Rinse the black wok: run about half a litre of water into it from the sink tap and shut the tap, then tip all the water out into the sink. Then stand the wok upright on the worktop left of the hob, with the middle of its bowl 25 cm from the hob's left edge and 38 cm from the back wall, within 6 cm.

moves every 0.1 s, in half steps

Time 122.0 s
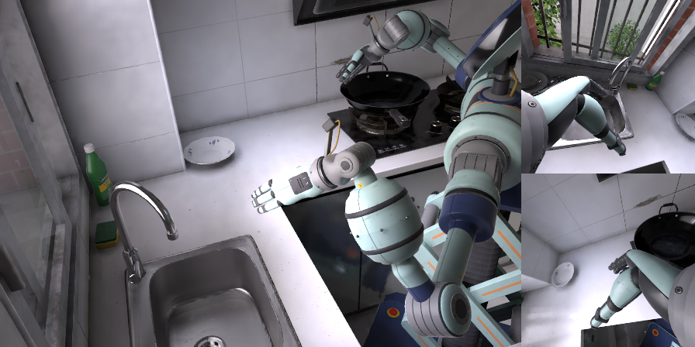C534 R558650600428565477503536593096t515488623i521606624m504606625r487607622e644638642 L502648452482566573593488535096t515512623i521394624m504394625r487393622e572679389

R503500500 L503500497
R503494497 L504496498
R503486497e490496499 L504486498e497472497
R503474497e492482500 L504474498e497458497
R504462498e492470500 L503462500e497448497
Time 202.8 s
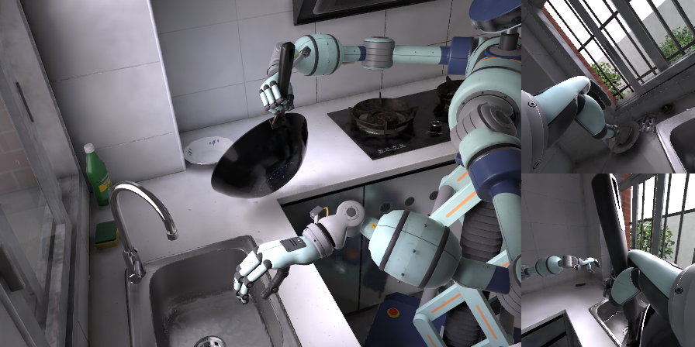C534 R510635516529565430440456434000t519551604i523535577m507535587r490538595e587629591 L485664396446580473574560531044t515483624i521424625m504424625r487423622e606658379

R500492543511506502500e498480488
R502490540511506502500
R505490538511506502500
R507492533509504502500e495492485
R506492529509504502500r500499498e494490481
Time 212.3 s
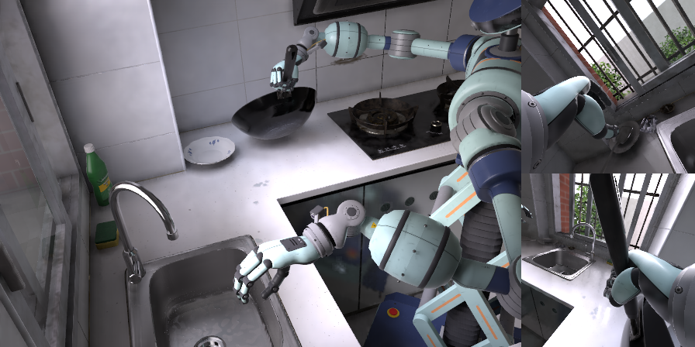C534 R511661604492586450412470462000t519552604i523536575m506535588r489541597e619639632 L485663396446580473573560531044t515483624i521424625m504424625r487423622e606658379

Re474500481 Le471498500
Re472490481
hold
hold
R510502490509500502500 Le469502500
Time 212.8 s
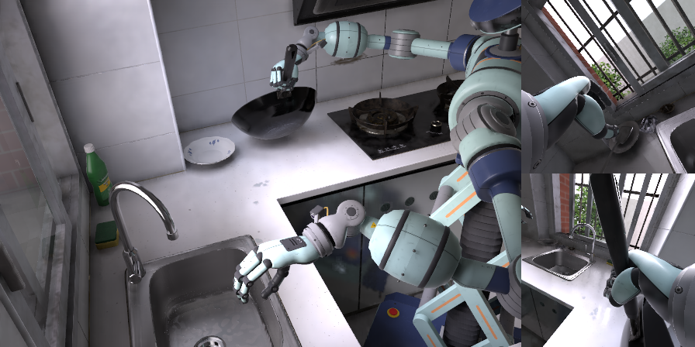C534 R511662604492586450412470462000t519552604i523536575m506535588r489541597e618639632 L485664396446580473574560531044t515483624i521424625m504424625r487423622e606658379

R511510486511500502500
R513514483513498502500
R513512483513498502500
R516520478515498501500
R518522476515498503500
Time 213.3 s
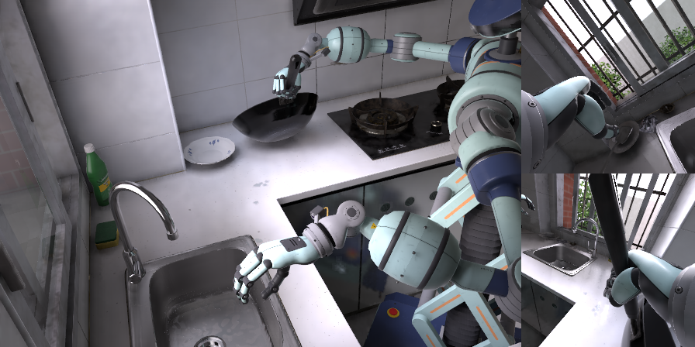C534 R513668600492589455413471460000t519552604i523536575m506535587r489541596e621643633 L485664396446580473574560531044t515483624i521424625m504424625r487423622e606660379

R519526472515498503500
R518528468515498503500
R522528465515498503500
R523526461515498503500
R526530456517498505500e495512495
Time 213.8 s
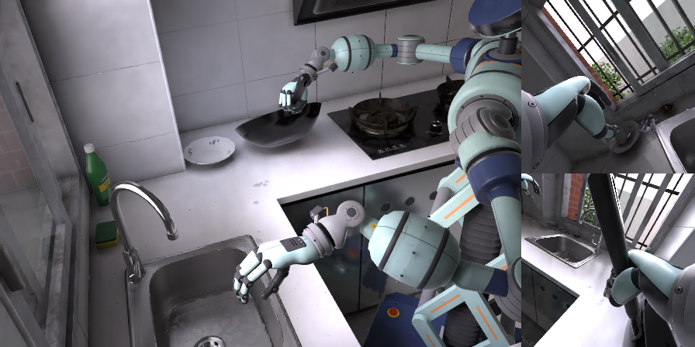C534 R517679593490592463415473456000t519552604i523536575m506535587r489541596e625646635 L485664396446580473574560531044t515483624i521424625m504424625r487423622e606660379

R526536456520500506500r500499498e495510497
R526542458520500506500i500501498e493508495
R525544460519498504500e491506494
R522540465519498504500r500499498e488502492
R520540468520500506500e486506491
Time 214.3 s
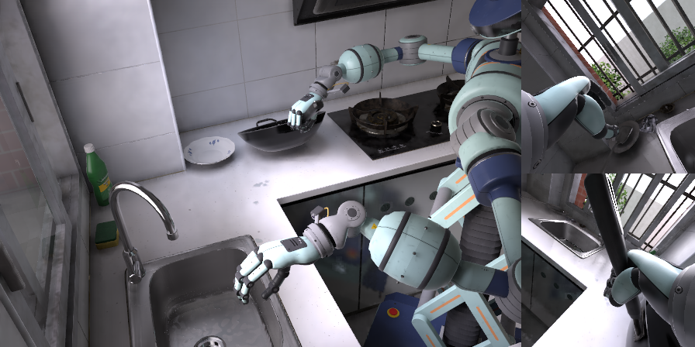C534 R523692583485596477417475451000t519552603i523537574m506536586r489541595e628647637 L485664396446580473574560531044t515483624i521424625m504424625r487423622e605660379

R519536472518500507500e486504491
R519536472515498505500e484506491
R519534474517498505500e484508489
R518532476517500505500e484512489
R514528479515500505500e484512489
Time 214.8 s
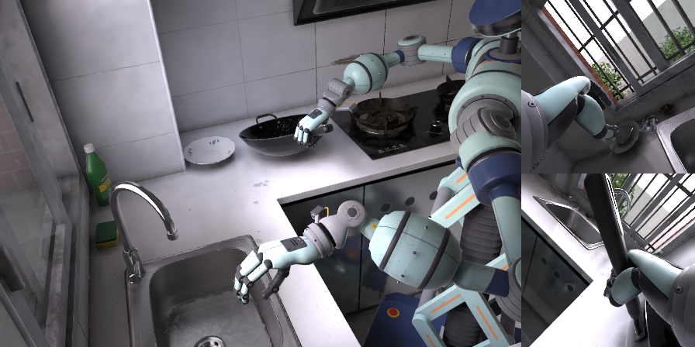C534 R526702577479597491418478447000t519552603i523537574m506536586r489541595e627648636 L485663396446580473574560531044t515483624i521424625m504424625r487423622e606660379

R517532480515498503500e483520487
R513526483513500504500e486518489
R511526484511500504500e485518487
R513528485513498504500e487520486
R512522487511500504500e487518488
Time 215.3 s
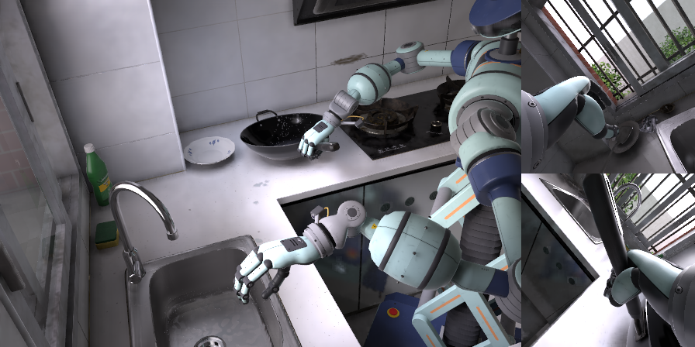C534 R528711574475597502420481444000t519552603i523537574m506536586r489541595e626653635 L485664396446580473574560531044t515483624i521424625m504424625r487423622e605660379

R512524487511500502500e487520488
R512520487511500502500e487518488
R508514490509500504500e489512488
R508516490509500502500e489514488
R508514490509500502500e487512488
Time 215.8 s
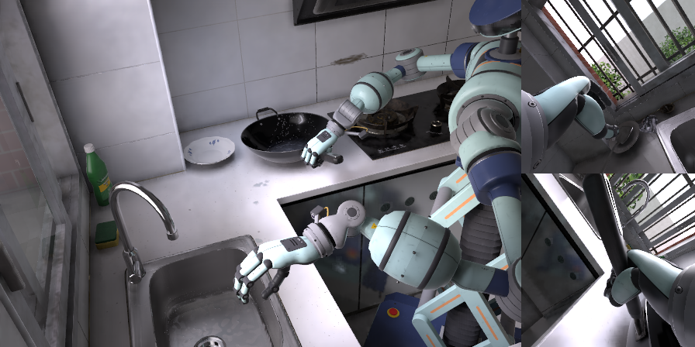C534 R530718572473596509420483442000t519552603i523537574m506536586r489541595e626659633 L485664396446580473574560531044t515483624i521424625m504424625r487423622e606660379

R508512490507500503500
R508510490507500503500
R507508493506500501500
R507506493506500501500
R507506493506500501500
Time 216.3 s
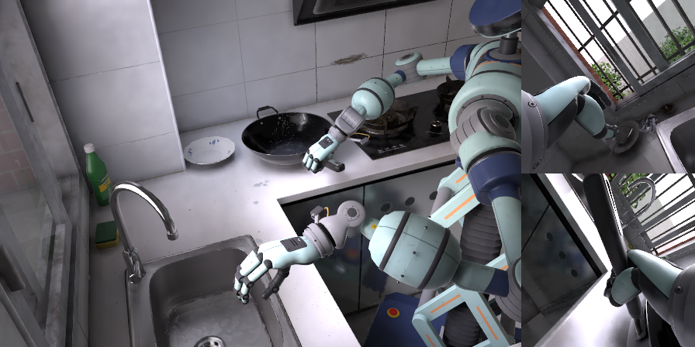C534 R530722571471595514421484441000t519552603i523537574m506536586r489541595e626662632 L485664396446580473574560531044t515483624i521424625m504424625r487423622e606660379

R509508492506500501500
R507506493507500503500
hold
R505496495
hold
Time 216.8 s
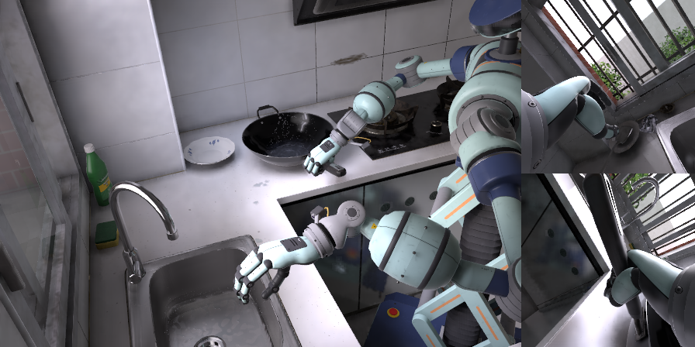C534 R531724571470594516421485441000t519552603i523537574m506536586r489541595e626664631 L485664396446580473574560531044t515483624i521424625m504424625r487423622e606660379

hold
R506496497498500498500t499503498r500499499
Rt500501500i500500499m500499500
Rt500499500i500500501m500501500r500501500
R504496497
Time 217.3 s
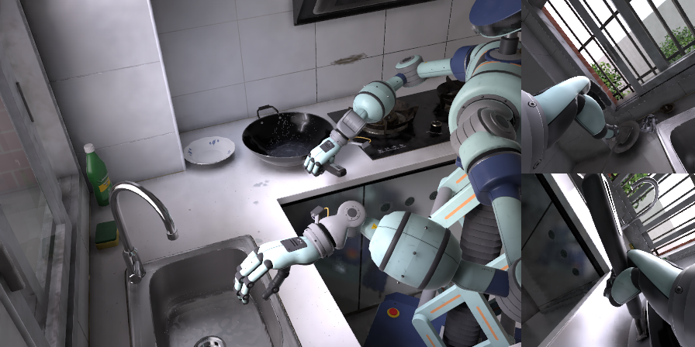C534 R531724570470594515421484441000t519552604i523537575m506536586r489541595e626664631 L485664396446580473574560531044t515483624i521424625m504424625r487423622e606660379

Rt499499500i500501500m500501500r500501501
Ri500501500m500501501r500501501
Rt498489509i498502519m499507514r500509509
Rt496468518i497523542m498531532r499523519
Rt495454518i498539545m499540533r499528521
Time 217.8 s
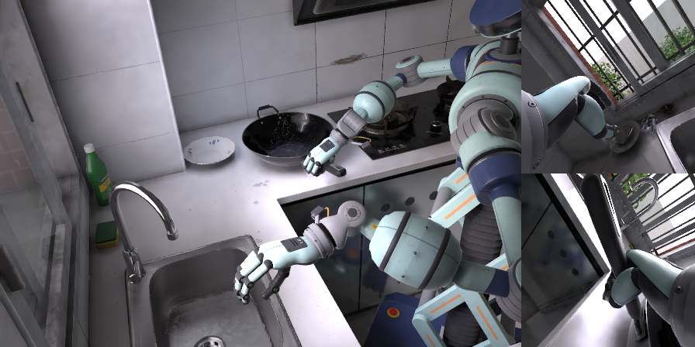C534 R531724570470594515421484441000t517541613i521539595m505544602r489550605e626664631 L485664396446580473574560531044t515483624i521424625m504424625r487423622e606660379

Rt498456511i500539529m499538522r499529514
Rt500474504i500532511r499526508
Rt501487501i501522503m500519503r500521504
Rt500494500i500516501m500515502r500514501
Rt500498500i500510500m500512501r500511500
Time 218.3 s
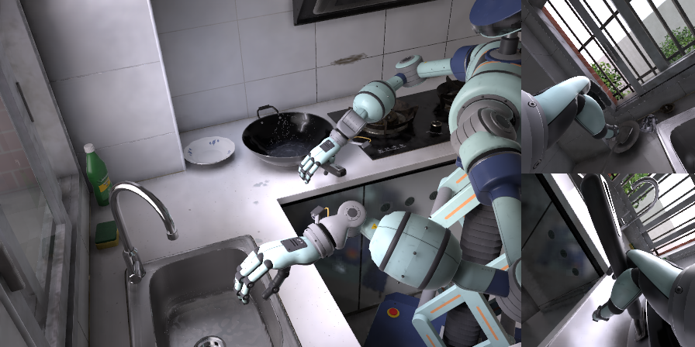C534 R531724570470594515421484441079t515497625i521591625m504590625r488590622e626664631 L485664396446580473574560531044t515483624i521424625m504424625r487423622e606660379

Rm500506501
Rt500502500i500502500
Rm500501500
hold
hold
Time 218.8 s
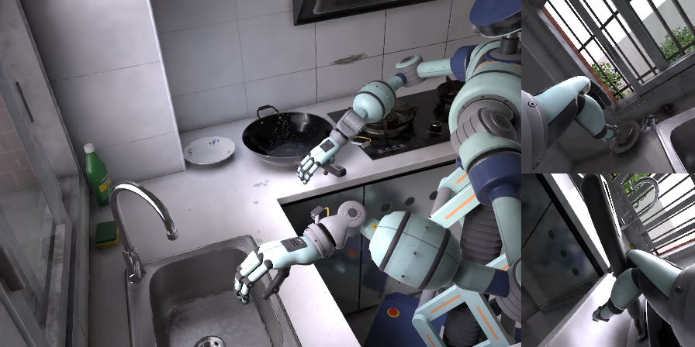C534 R531724570470594515421484441083t515498624i521595625m504596625r488596621e626664631 L485664396446580473574560531044t515483624i521424625m504424625r487423622e606660379

hold
hold
hold
R504502497
hold
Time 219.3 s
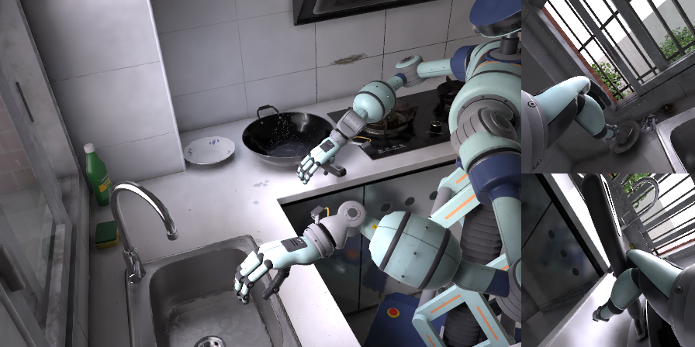C534 R531724570470594515421484441083t515498624i521595625m504596625r488596621e626664631 L485664396446580473574560531044t515483624i521424625m504424625r487423622e606660379

hold
R509484494 Le469502500
R515466491
R517454491
R518440490
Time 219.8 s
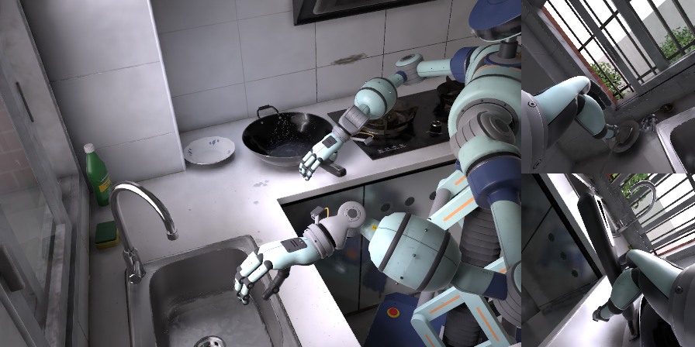C534 R533718569470594515421484441083t515498624i521595625m504596625r488596621e627662633 L485664396446580473574560531044t515483624i521424625m504424625r487423622e605662379

R524434487
R526428487
R529422490
R533420493500500500500e505452513
R537424501e511452516
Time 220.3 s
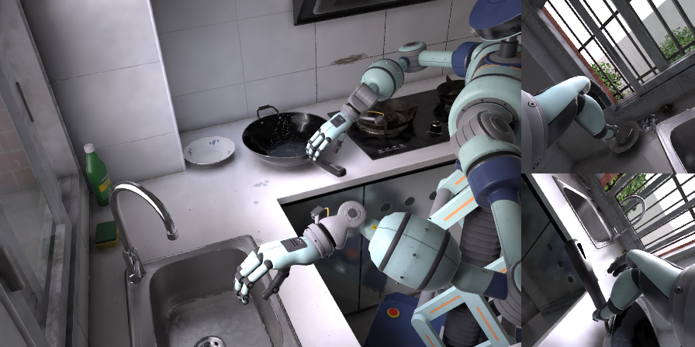C534 R540698567470594515421484441083t515498624i521595625m504596625r488596621e629652637 L485664396446580473574560531044t515483624i521424625m504424625r487423622e605661379

R538432507e515458515
R536444507
R530450508
R524458509
R520468508
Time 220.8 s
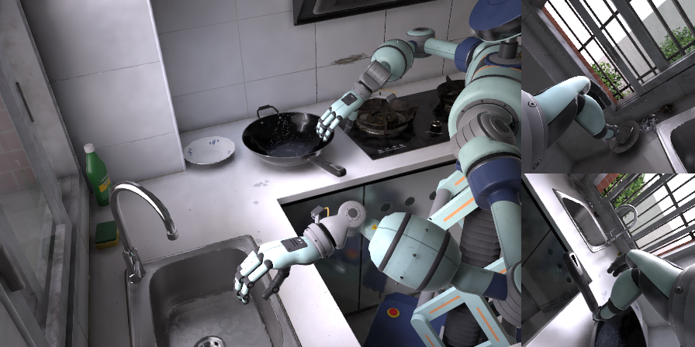C534 R549683570470594515421484441083t515498624i521595625m504596625r488596621e635642641 L485664396446580473574560531044t515483624i521424625m504424625r487423622e605662379

R513484502
R506494499
hold
hold
hold
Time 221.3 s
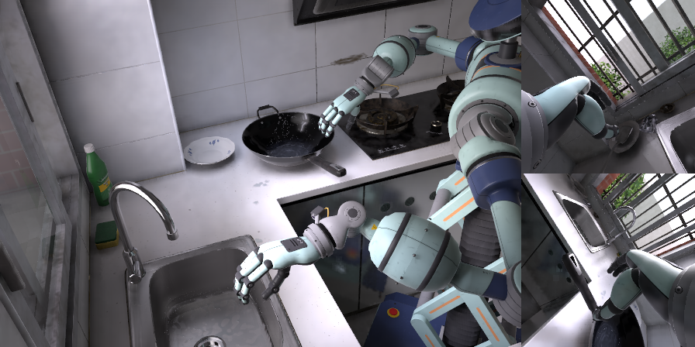C534 R550681570470594515421485441083t515498624i521595625m504596625r488596621e636641642 L485664396446580473574560531044t515483624i521424625m504424625r487423622e605662379

hold
hold
hold
hold
hold
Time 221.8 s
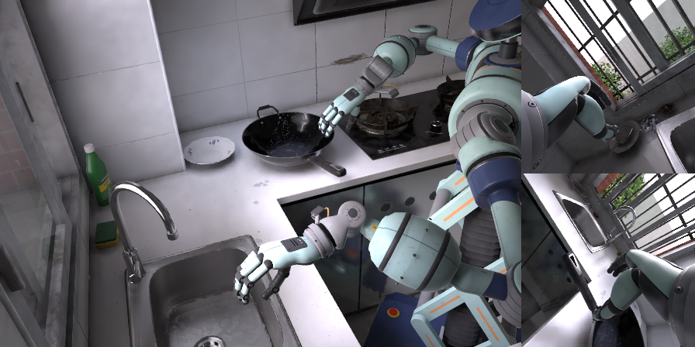C534 R550681570470594515421485441083t515498624i521595625m504596625r488596621e636641642 L485664396446580473574560531044t515483624i521424625m504424625r487423622e605662379

hold
hold
hold
hold
hold
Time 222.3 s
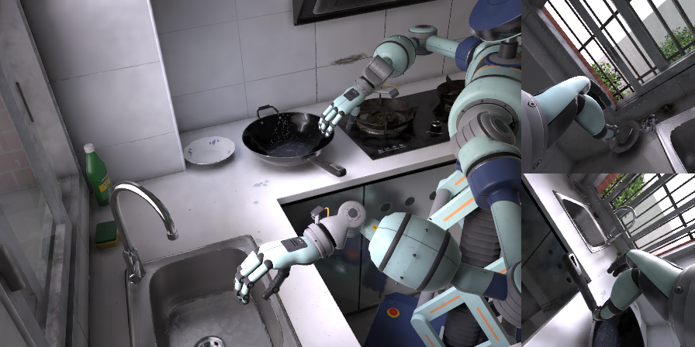C534 R550681570470594515421485441083t515498624i521595625m504596625r488596621e636641642 L485664396446580473574560531044t515483624i521424625m504424625r487423622e605662379

hold
hold
hold
hold
hold
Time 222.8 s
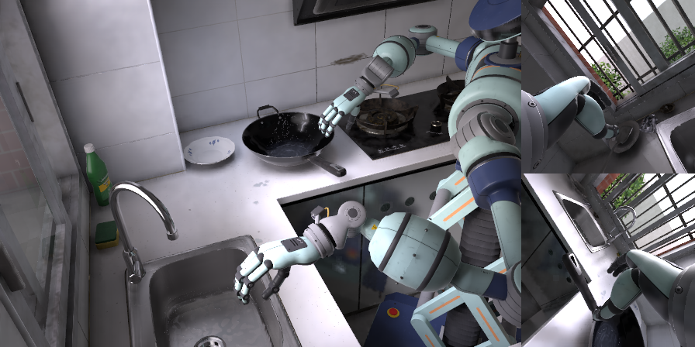C534 R550681570470594515421485441083t515498624i521595625m504596625r488596621e636641642 L485664396446580473574560531044t515483624i521424625m504424625r487423622e605662379

done
